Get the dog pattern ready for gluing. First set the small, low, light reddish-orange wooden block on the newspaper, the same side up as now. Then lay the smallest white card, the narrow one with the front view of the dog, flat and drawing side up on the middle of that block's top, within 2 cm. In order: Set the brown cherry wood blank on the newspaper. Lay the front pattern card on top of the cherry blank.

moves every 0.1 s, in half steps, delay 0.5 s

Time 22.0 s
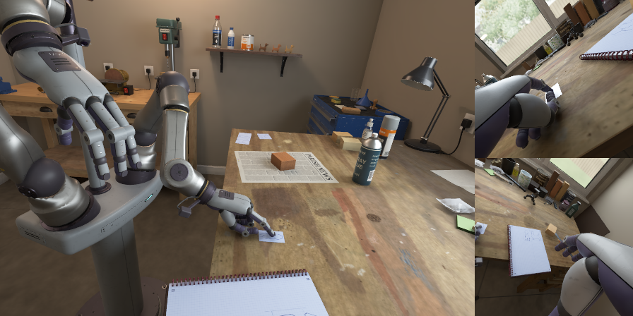C524 R452538339499600500586500449106t517475628i530628630m505629630r481629626 L518614388535594499406535502000t536414604i530374631m505472584r489475577

L448504502
L433502502
L425502502
L422502502i499506503
L426504503
L432504503
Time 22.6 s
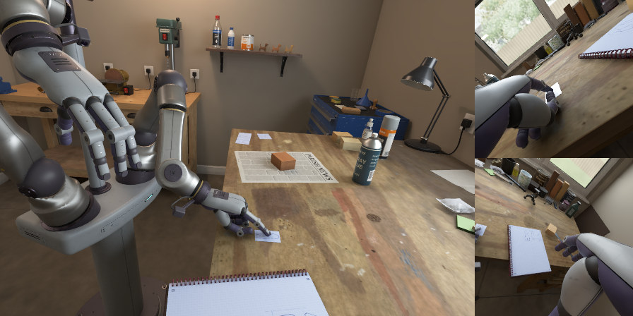C524 R452538339499600500586500449106t517475628i530628630m505629630r481629626 L513615388535594499406535502000t536414604i530372631m506472584r489475577

L445502502
L456502503
L466504502
L473504501i499506502
L484504501
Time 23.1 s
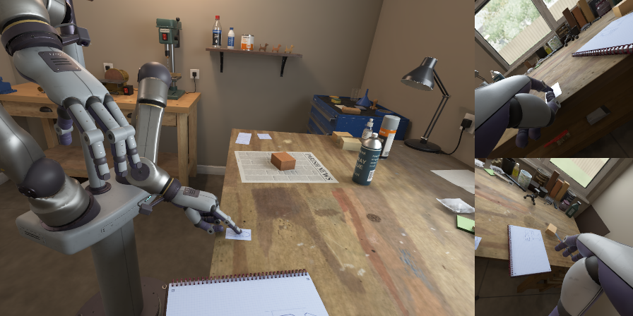C524 R452538339499600500586500449106t517475628i530628630m505629630r481629626 L493615389536593498407536502000t536414604i530373632m506472584r489475577

hold
Li499509503
Li499509503
Li499509503
L501498501
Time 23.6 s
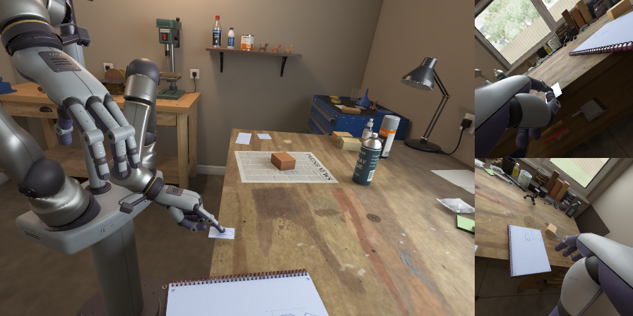C524 R452538339499600500586500449106t517475628i530628630m505629630r481629626 L484614389535594498407535502000t536414604i530373632m505472584r489475577

L506492500501500501500i499509503
L506492500502498490500i499509503
L501490499501500477500
L496490496500500467500i500497499
L497488494498500463500i501493498
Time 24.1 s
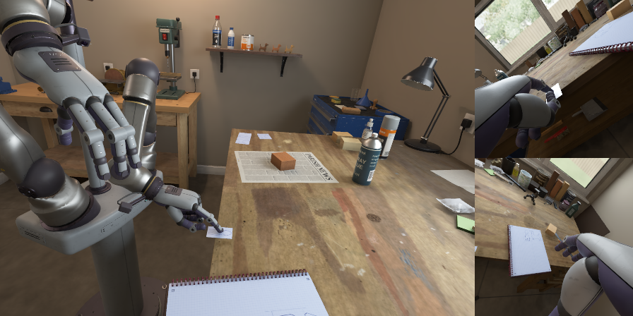C524 R452538339499600500586500449106t517475628i530628630m506629630r481629626 L484614389535593499407535502000t536414604i529376632m505472584r489475577

L493486490498500463500i501493498
L490484490500500462500i501495498
L488484487499502460500i500497499
L488484487499500460500
L495490489500500462500
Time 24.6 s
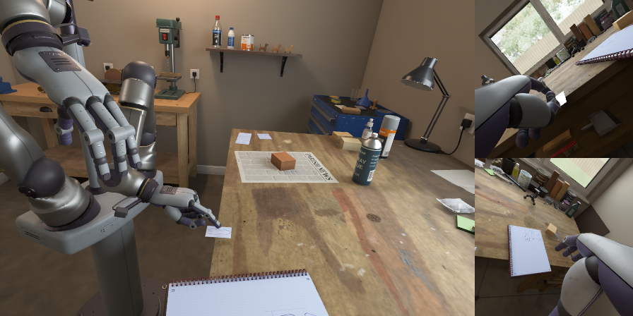C524 R452538339499600500586500449106t517475628i530628630m506629630r481629626 L485611388552585499415552502000t536414604i529383635m505472584r489475577

L502498493500500465500
L504502496499500479500
L501502499499500493500
hold
hold
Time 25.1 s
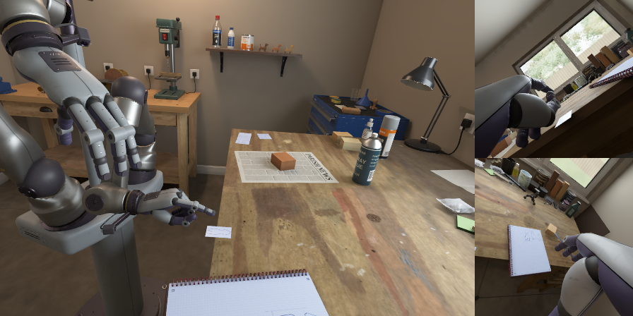C524 R452538339499600500586500449106t517475628i530628630m505629630r481629626 L483605385579561498439579501000t536414604i529376633m506472584r489475577

hold
Lt500507509i500501501m500498506
Lt497530526i500504502m500490523r500499502
Lt490560534i499507504m500455549r500497506
Lt486578524i499508503m500425547r500495509
Lt485568508m500424528r500495509
Lt489543497i500502501m500452506
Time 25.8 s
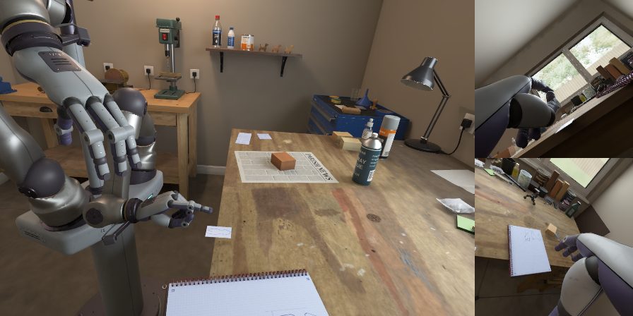C524 R452538339499600500586500449106t517475628i530628630m506629630r481629626 L483605385586550498450586501000t536414604i529376633m506472584r489475577

Lt494520496
hold
Lt499503499
L503500500t499497501i500504501m500503500
L517506501t499491501i499509501m500509500
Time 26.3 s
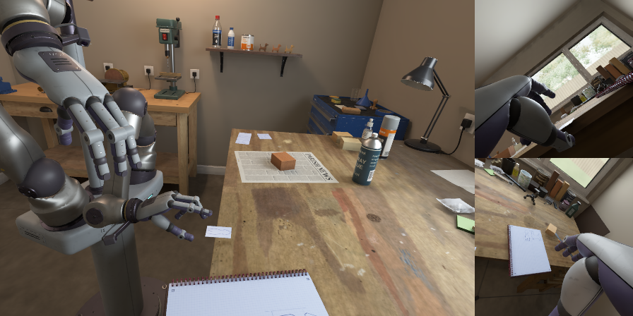C524 R452538339499600500586500449106t517475628i530628630m505629630r481629626 L483605385586550498450586501065t525482640i529384637m506416637r489472584

L530512502t500485501i499513501m500512500
L534514501t500488500i499511500m500512500
L533512500t500490500i499510500m500512500
L528510501t500489500i499510500m500512500
L523506501t500487500i499510500m500512500
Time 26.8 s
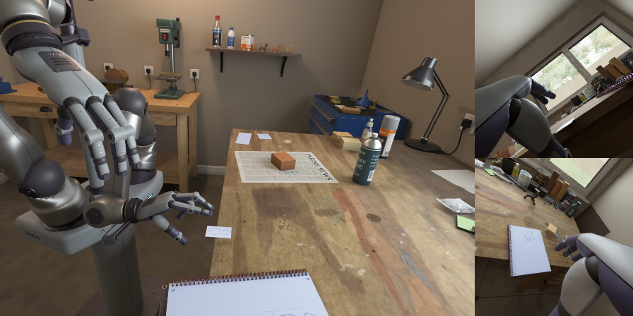C524 R452538339499600500586500449106t517475628i530628630m505629630r481629626 L484605384586550498450586501105t517511636i528387638m505386638r489469588

L513504499t500489500i499510500m500512500
Lt500491500i499510500m500512500
L500500500t500491500i499511500m500512500
Lt500498500i499506500m500505500
L500500500501500499500t500497500i499507500m500505500
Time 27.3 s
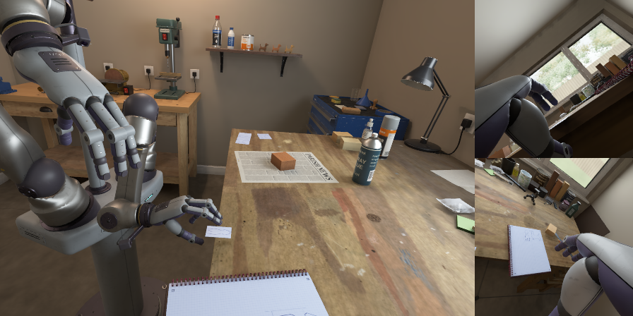C524 R452538339499600500586500449106t517475628i530628630m506629630r481629626 L492608385586550498450586501069t517491637i526405638m505406638r489469588

Lt500496500i499507500m500505500
Li499507500
Lt500495500i499507500m500505500
Lt500494500i499507500m500505500
Lt500494500i499507500m500505500
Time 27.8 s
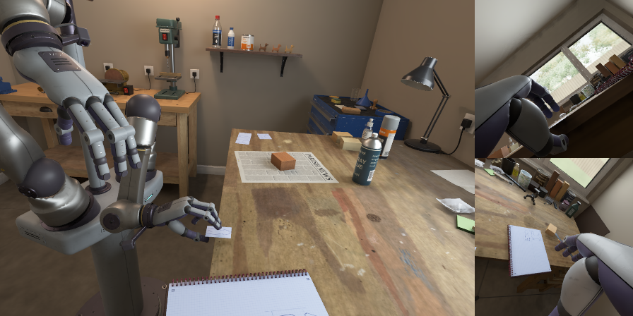C524 R452538339499600500586500449106t517475628i530628630m505629630r481629626 L493609385586550498450587501042t517479637i525419638m505421638r489469588

Lt500494500i499507500m500505500
Lt500494500i499507500m500505500
Lt500494500i499507500m500505500
Lt500494500i499507500m500505500
Lt500494500i499506499m500505500
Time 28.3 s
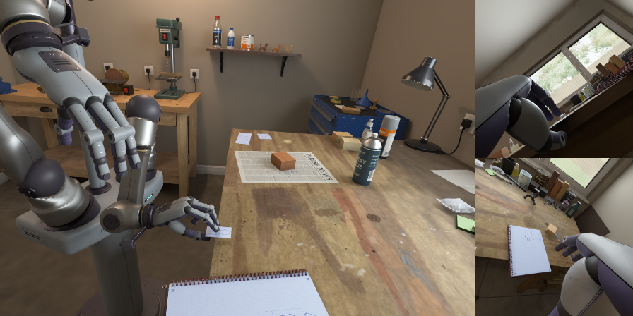C524 R452538339499600500586500449106t517475628i530628630m505629630r481629626 L493609385587550498450587501025t517472637i524431639m505429638r489469588

Lt500494500i500503499m500505500
Lt500498500m500505500
Lt500497499i500505499m500501500
Lt500493497i499508498m500502498r500500498
Lt501488496i499510497m500504497r500502495
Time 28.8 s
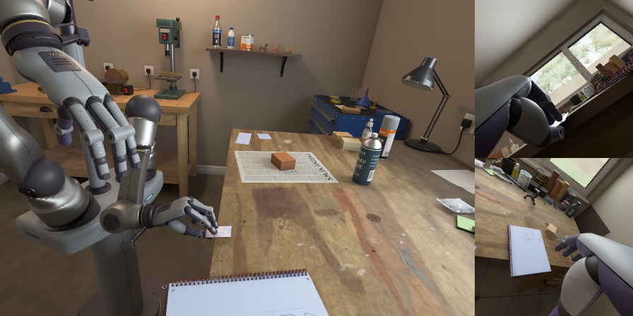C524 R452538339499600500586500449106t517475628i530628630m505629630r481629626 L493609385587550498450587501009t517464637i523440639m505436638r489469588

Lt501488496i499510496m500505497
Lr500501495
L501500501r500501495
L500486500r500501495
L500470500r500501495
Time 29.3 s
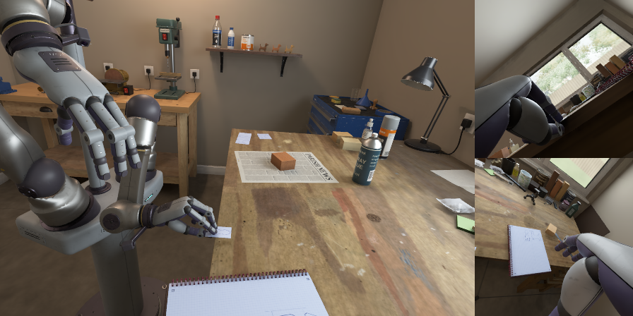C524 R452538339499600500586500449106t517475628i530628630m506629630r481629626 L493608385587550498450587501001t517459637i523441639m506441638r489469587

L506454500r500501495
L514444498i499509497r500501495
L531448498r500500495
L544458500
L533478500r500499497
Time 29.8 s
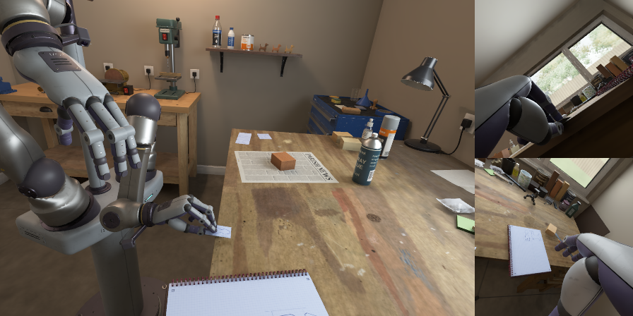C524 R452538339499600500586500449106t517475628i530628630m506629630r481629626 L493606385587549498451587501000t517457636i523442638m505442637r489472579

hold
L500498500
hold
L501498504
L511488523500498500500
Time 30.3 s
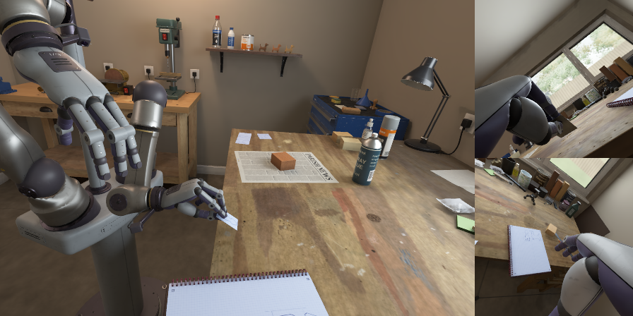C524 R452538339499600500586500449106t517475628i530628630m506629630r481629626 L501594385587550499450587501000t517456636i523444638m506443637r489472572

L523476545500492500500
L532472566500490500500
L540472581500490500500
L542476586500490500500
L542480589500490500500
L542482592500490500500
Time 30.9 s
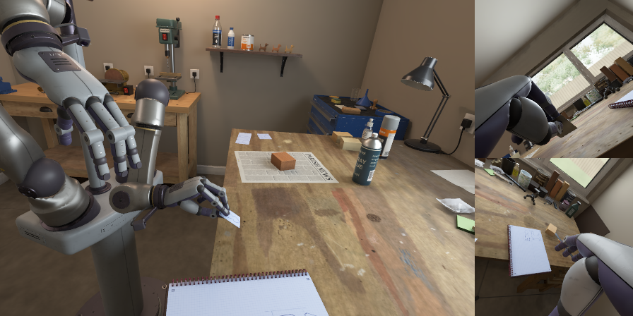C524 R452538339499600500586500449106t517475628i530628630m505629630r481629626 L502592387587550499450587501000t517456636i523444638m505443637r489472571

L544484591500490500500
L544486591500490500500
L544488591500490500500
L544490591500492500500
L544492591500492500500
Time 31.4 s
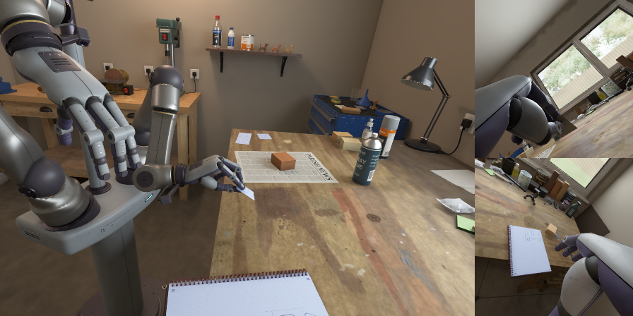C524 R452538339500600500586500449106t517475628i530628630m506629630r481629626 L512585409586550507450587496000t517456636i523444638m506443637r489472571

L544496591500490500500
L545498589500490500500
L544500591500490500500
L545500592500492500500
L545504589500492500500
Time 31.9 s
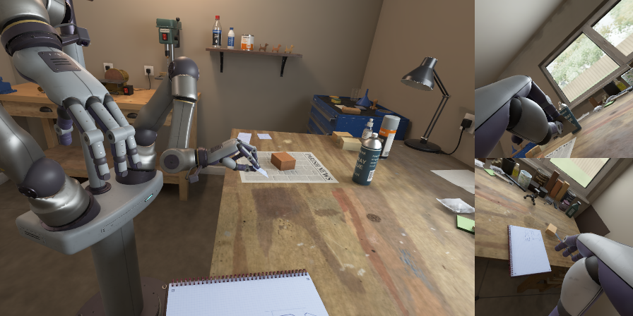C524 R452538339500600500586500449106t517475628i530628630m505629630r481629626 L524582434586550514451587492000t517456636i523444638m506443637r489472571

L546510591499490499500
L544516588499490499500
L542520583500492500500
L536524568500492500500
L529526555500492500500
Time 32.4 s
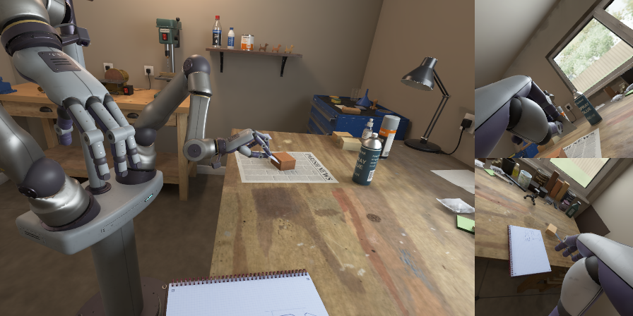C524 R452538339500600500586500449106t517475628i530628630m506629630r481629626 L536581459584550521451587488000t517456636i523444638m505443637r489472571

L523524539500494500500
L516522526500496500500
L511522517500496500500t500492498i499509496m500502499
L507520513
L504510507
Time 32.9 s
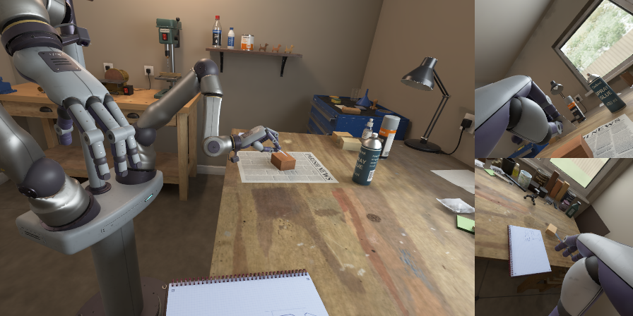C524 R452538339500600500586500449106t517475628i530628630m506629630r481629626 L548586483582550528453587484000t517456636i523444638m505443637r489472571

L501504501
hold
hold
L501496501t501493498i500506498m500502499
L503492500t500498499i500502499m500501499
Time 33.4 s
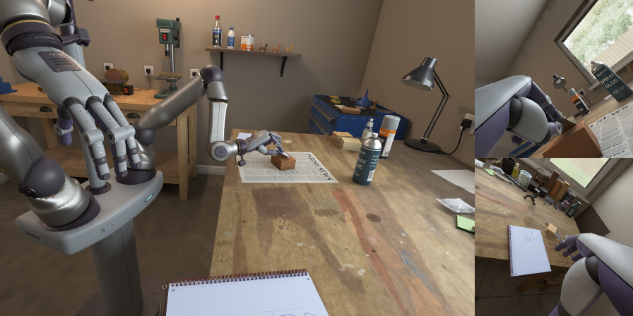C524 R452538339499600500586500449106t517475628i530628630m506629630r481629626 L552592490581550531454587482000t516457636i523444638m506442637r489472571

Lt500501500i500499500m500499500
L500498500t500502500i500499500m500499500
Lt500502500i500498500m500498500
Lt500502500i500498500m500497500
L490498495t500504500i501494500m500495500r500500503
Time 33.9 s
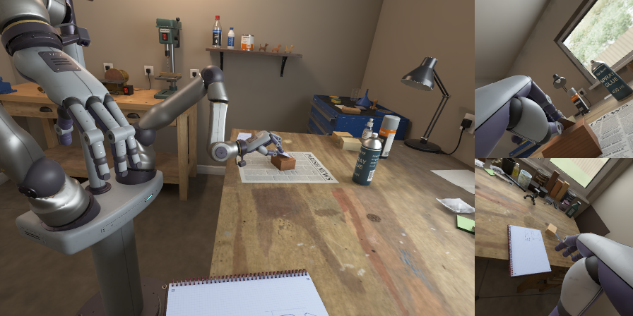C524 R452538339499600500586500449106t517475628i530628630m505629630r481629626 L552592490581550531454587482000t516457636i523444638m505442637r489472571

L479498492t500503500i501493500m500495501r500499509
L473498489r500499512
L471496489r500498511
L462486486i500499500r500498508
L458472484t500503500i500497500m500497500r500499505
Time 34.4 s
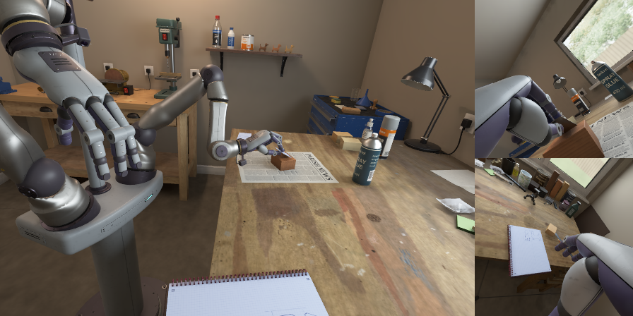C524 R452538339499600500586500449106t517475628i530628630m506629630r481629626 L553591490581550531454587482002t516459636i523442638m505440637r489472571

L461448485t500508500i501492500m500491500
L466428488t500513500i501487500m500486500r500500502
L473416489t500517500i502484500m500484500
L482414492t500518500i502483500m500483500
L486416494t500518500i502482500m500483500
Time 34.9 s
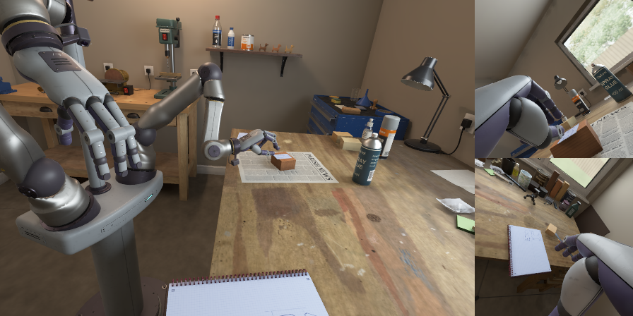C524 R452538339499600500586500449106t517475628i530628630m506629630r481629626 L545590487581550531454587482011t516462636i524435638m505435638r489470585

L490432495t500518500i502482500m500482500
L494462497t500518500i502483500m500482500
L500488500t501515501i501484500m500482500
Lt501515499i501487499m500485500
hold
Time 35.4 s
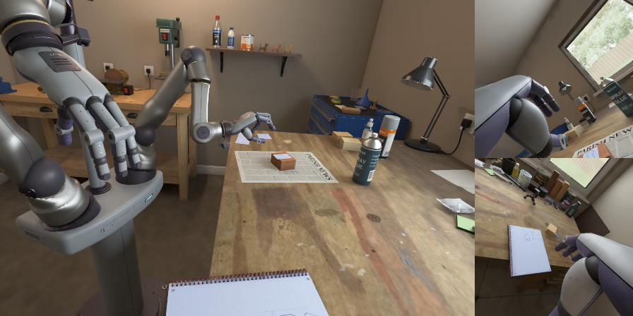C524 R452538339499600500586500449106t517475628i530628630m506629630r481629626 L536570484581550531453587482048t516480637i525416638m505416638r489470588

Li500496499
hold
hold
hold
hold
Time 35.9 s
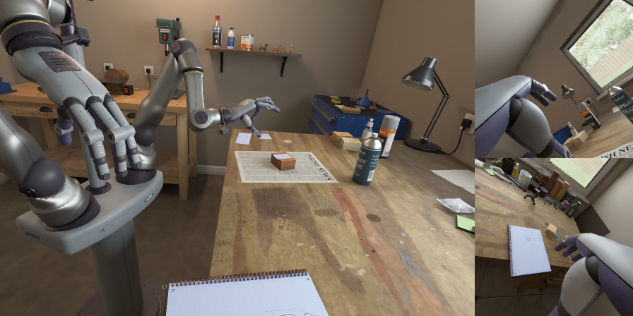C524 R452538339499600500586500449106t517475628i530628630m506629630r481629626 L535561484581550531453586482102t517507637i528389638m506388638r489470588

hold
hold
hold
hold
hold
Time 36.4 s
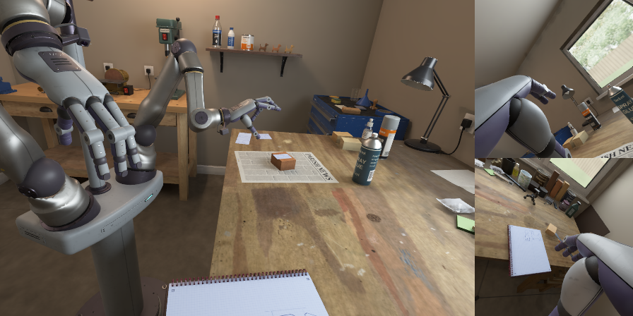C524 R452538339499600500586500449106t517475628i530628630m505629630r481629626 L535561484581550531453587482105t517512636i528385637m505384638r489470588

hold
hold
hold
hold
hold
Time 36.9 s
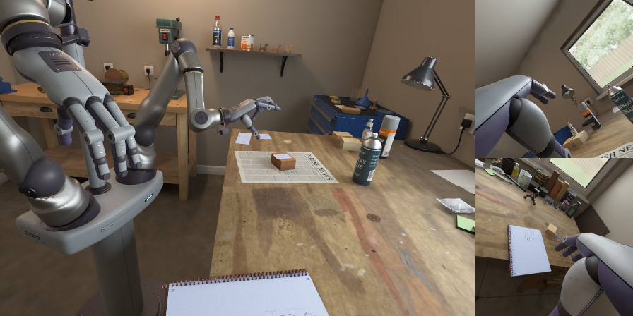C524 R452538339499600500586500449106t517475628i530628630m505629630r481629626 L535561484581550531453587482105t517512636i528385637m506384638r489470588

done
